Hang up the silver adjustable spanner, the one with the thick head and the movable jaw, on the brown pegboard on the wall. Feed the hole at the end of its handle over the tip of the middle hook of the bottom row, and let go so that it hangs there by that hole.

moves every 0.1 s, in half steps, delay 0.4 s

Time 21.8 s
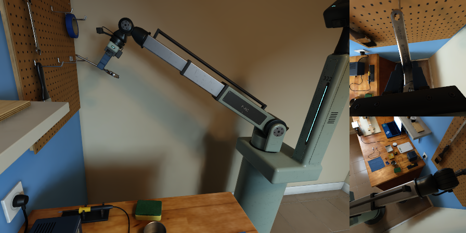C519 R410523466447584485473500596023e463487476

R495514498500502504500
R493516499499500507500
R490518498496500511500
R488522497494500516500
R488524497494500520500
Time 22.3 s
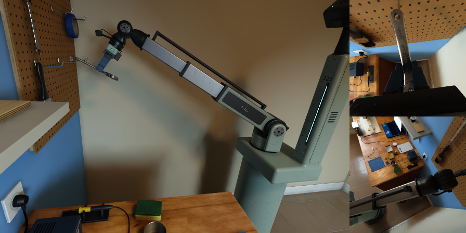C519 R409526466447583485473500596023e462490475

R486522498494500525500
R485520496493500528500
R485518496492500526500
R483516497494500525500
R482516495494500525500
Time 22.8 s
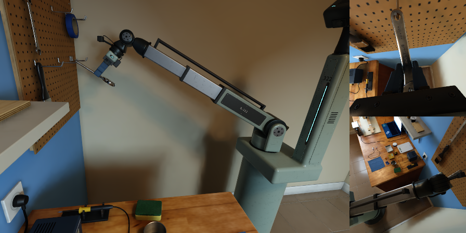C519 R406532465435574482473500596023e466502476

R482516495492500526500
R482514495492500526500
R480514494492500526500
R480510494492500526500
R478512495495500527500
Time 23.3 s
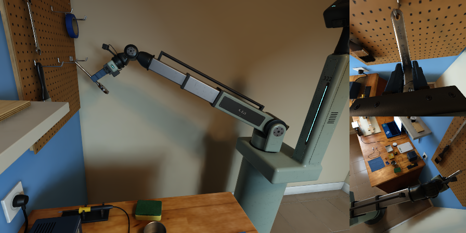C519 R401537464420555477473500596023e471516477

R478510495495500527500
R477510493492500526500
R477506493492500526500
R475506494494500525500
R472504493494500525500
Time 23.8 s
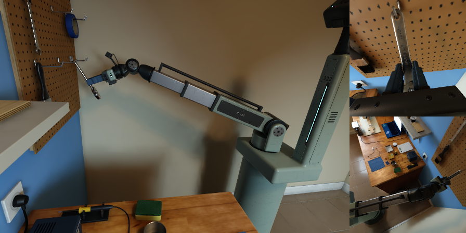C519 R395541462409533474473500596023e471531477

R470504492492500526500
R467504491492500526500
R465504492493500523500
R466502494496500520500
R475502494497500512500
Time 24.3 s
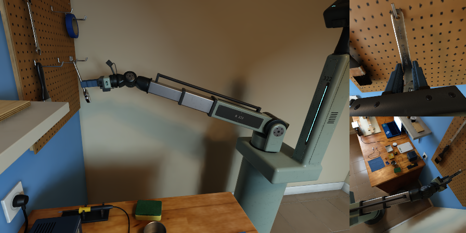C519 R388543460404509473473500596023e467545476

R485500496497500508500
hold
hold
hold
R500500500
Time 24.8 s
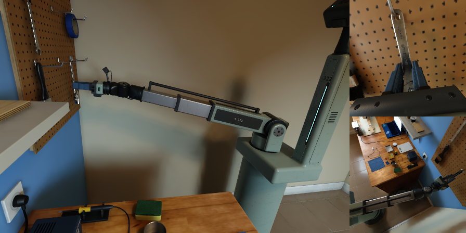C519 R380544459404492473473500596023e460553475

R500500500500500500523
hold
hold
hold
hold
hold
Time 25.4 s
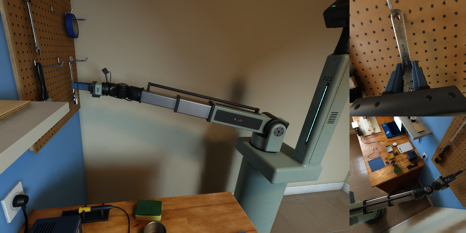C519 R380544459404491473473500596023e459553475

R502500499
R512500501
R527500505
R549500511
R568500515
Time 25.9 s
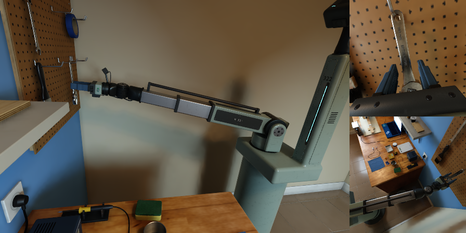C519 R380544459404490473473500596046e460553475

R578500517
R581500518
R580500516
R575500514
R556498512
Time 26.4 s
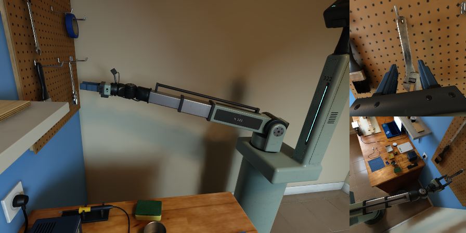C519 R394544461404491473473500596046e474554477

R535500508
R514500502
R504500500
hold
hold
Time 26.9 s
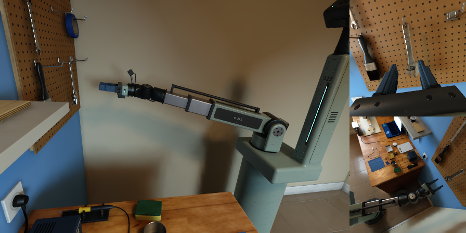C519 R411544465404490473473500596046e491554480

hold
hold
hold
hold
hold
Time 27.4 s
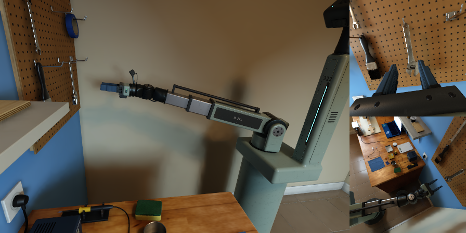C519 R411544465404490473473500596046e491554480

hold
hold
hold
hold
hold
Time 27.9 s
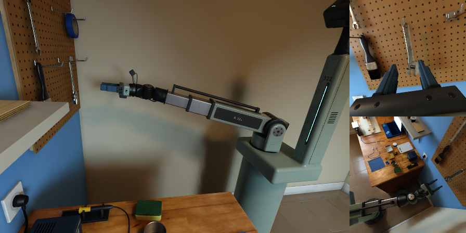C519 R411544465404490473473500596046e491554480

hold
hold
hold
hold
hold
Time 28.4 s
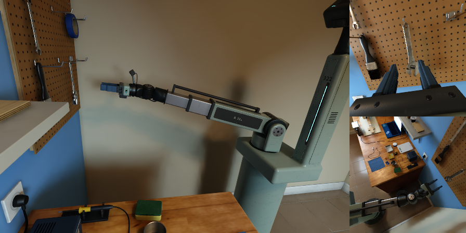C519 R411544465404490473473500596046e491554480

done
